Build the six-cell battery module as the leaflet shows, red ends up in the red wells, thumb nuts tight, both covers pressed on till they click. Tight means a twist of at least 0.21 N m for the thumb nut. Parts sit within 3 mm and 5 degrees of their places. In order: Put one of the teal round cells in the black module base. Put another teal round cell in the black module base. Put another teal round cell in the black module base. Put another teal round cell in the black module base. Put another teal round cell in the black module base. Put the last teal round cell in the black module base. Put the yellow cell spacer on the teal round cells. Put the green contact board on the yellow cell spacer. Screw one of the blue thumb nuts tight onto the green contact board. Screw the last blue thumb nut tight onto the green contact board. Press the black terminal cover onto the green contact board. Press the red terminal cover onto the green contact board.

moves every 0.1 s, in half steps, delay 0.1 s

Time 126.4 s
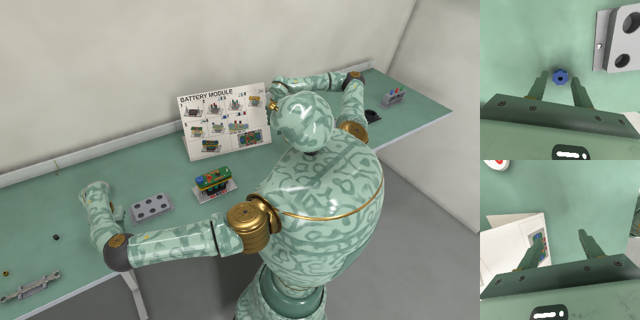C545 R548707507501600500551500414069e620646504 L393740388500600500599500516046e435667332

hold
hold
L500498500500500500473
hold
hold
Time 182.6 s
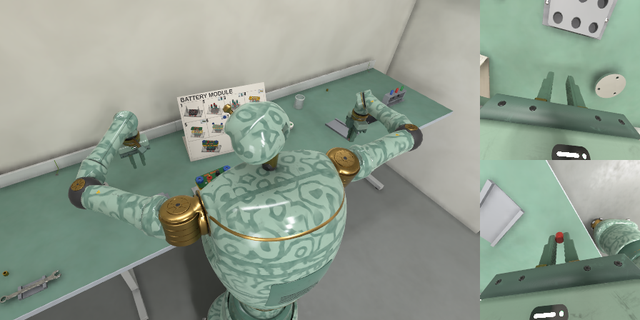C545 R639716505500600500515500401015e650656433 L406709446500600500413500450025e397664375

R412464464500494500500
R390488454500492500500
R377500449498492501500
R375500450498492501500
R374500451499492503500
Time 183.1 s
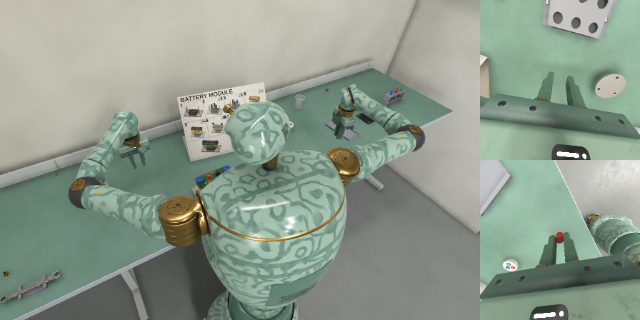C545 R614710495502600500521500402015e650656433 L406709446500600500413500450025e397664375

R371500450499490503500
R373500449499490503500e468482551
R374500451498492501500e458476560
R374500451498492501500e445474568
R375500448499492503500
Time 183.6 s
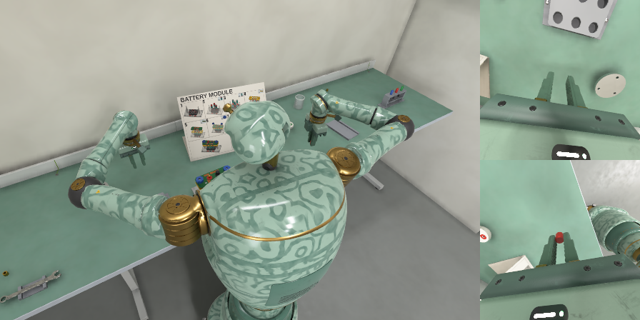C545 R581710483502600500528500404015e640651447 L406709446500600500413500450025e397664376

R374500446499492503500
R374500446499492503500
R375502448499490503500
R375502450499490503500 L500500500
R375500448498492501500
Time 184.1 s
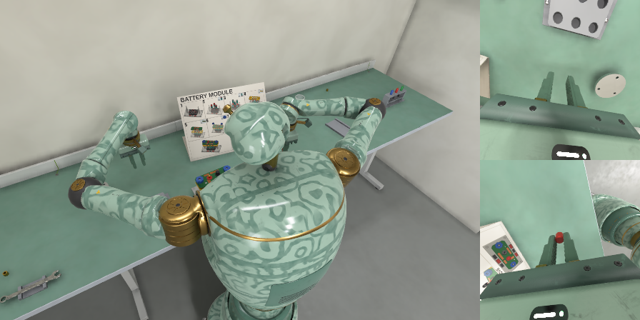C545 R549710470501600500535500406015e617648465 L406709446500600500413500450025e397664376

R375498448498492501500
R373500449499492503500
R373500449499490503500
R375500448499490503500
R375498448499492503500
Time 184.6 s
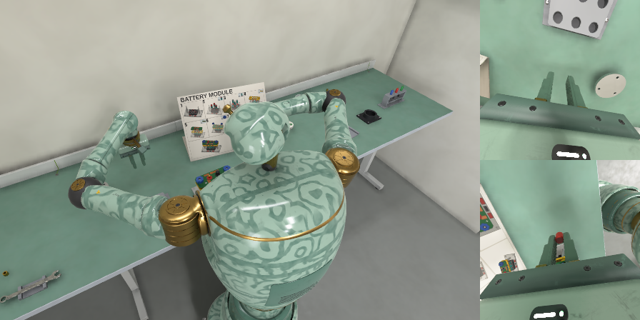C545 R517710458502600499543499410015e582648473 L406709446500600500413500450025e397664376

R375498448501492502500
R375500448501492502500
R379502448499492503500
R389504451499492503500
R421512465
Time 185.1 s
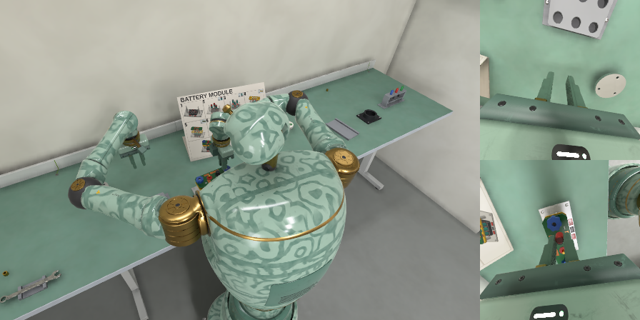C545 R485710446502600499549498413015e550648467 L406709446500600500413500450025e397664376

R455520478501496502500
R483518492
R495508498
hold
hold
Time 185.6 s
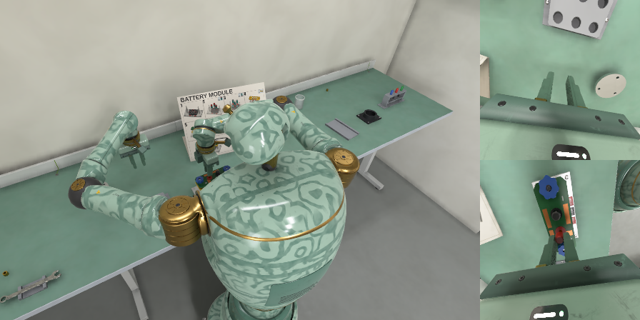C545 R477713442501600500551499414015e544650464 L406709446500600500413500450025e397664376

hold
hold
R501498497
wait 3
R501502497
R500510496
R500518496
R499518498
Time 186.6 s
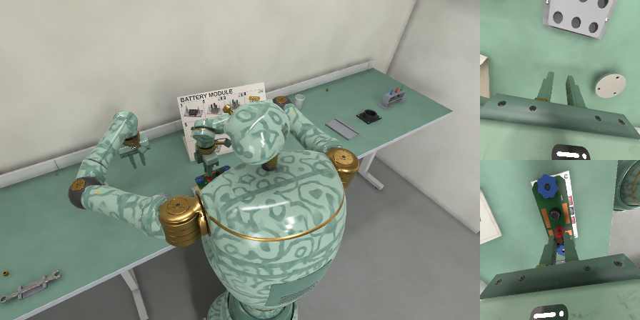C545 R477714442501600500551499414015e544651464 L406709446500600500413500450025e397664376

R500518500
R502518499
R502520499
hold
R501506497
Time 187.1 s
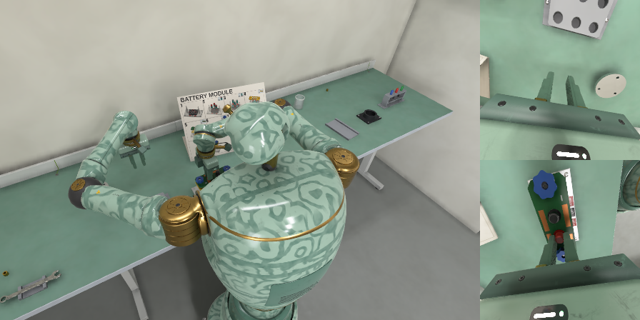C545 R477718442501600500551499414015e544654464 L406709446500600500413500450025e397664376

R501508497
hold
R501510497
R501512497
hold
hold
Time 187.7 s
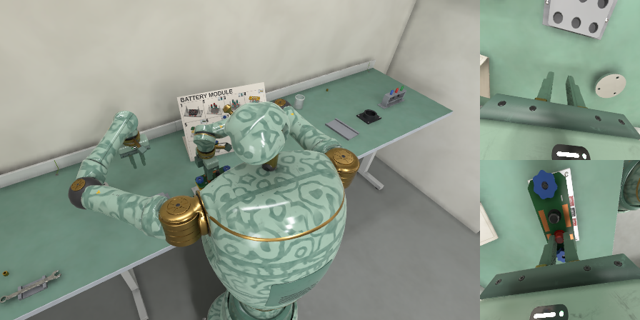C545 R477718442501600500551500414015e543654464 L406709446500600500413500450025e397664376

hold
R500500500500500500514
R500500500500500500510
hold
hold
hold
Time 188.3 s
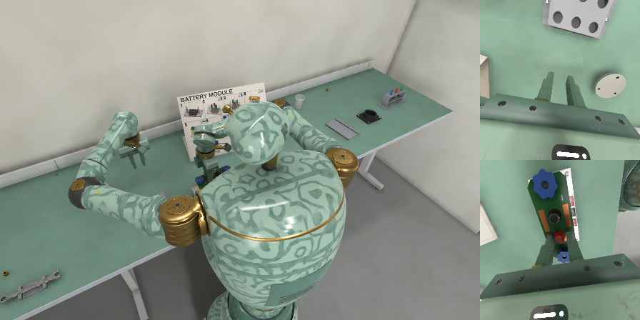C545 R477719442501600500551500414025e543654464 L406709446500600500413500450025e397664376

hold
R499490498
R501478497
R511458500500500500540
R524440505498500501540
R551438517498500501540
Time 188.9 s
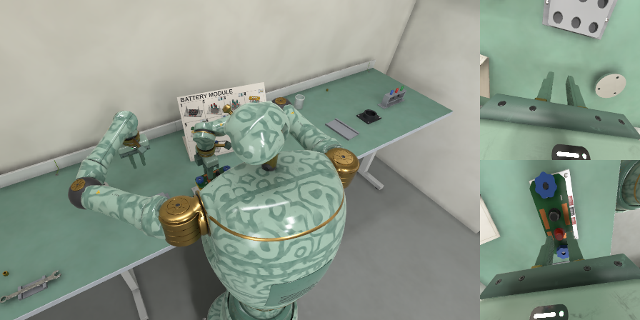C545 R478713442501600500551500414048e546649465 L406709446500600500413500450025e397664376

R588452531500500500527
R614466542499500498500
R620472544
R601476536
R575484526
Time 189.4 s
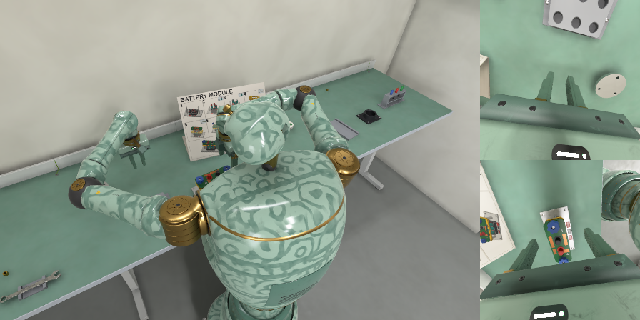C545 R502702451500600499551499414090e573642472 L406709446500600500413500450025e397664376

R544490516
R520496506
hold
hold
hold
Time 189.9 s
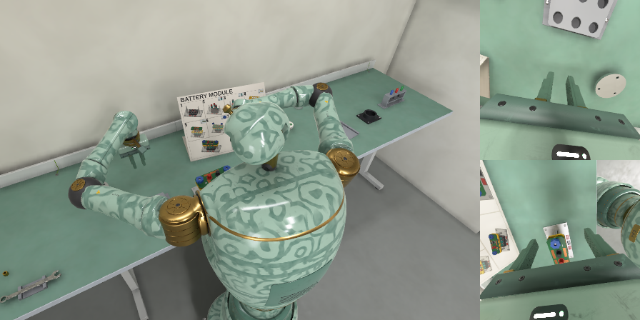C545 R510700453501600499551499414090e579641472 L406709446500600500413500450025e397664376

hold
hold
hold
hold
hold
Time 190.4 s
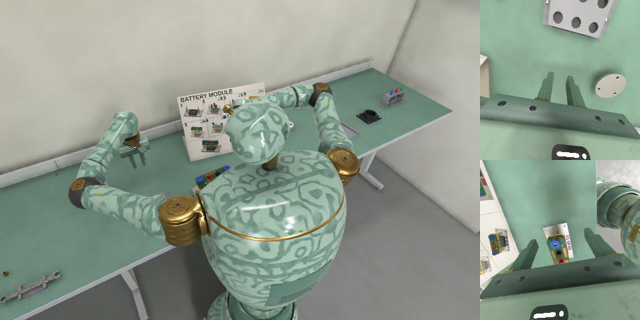C545 R510700453501600499551499414090e579641472 L406709446500600500413500450025e397664376

hold
hold
hold
hold
hold
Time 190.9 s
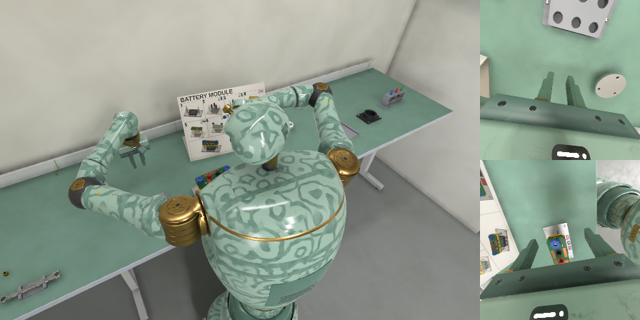C545 R510700453501600499551499414090e579641472 L406709446500600500413500450025e397664376

done
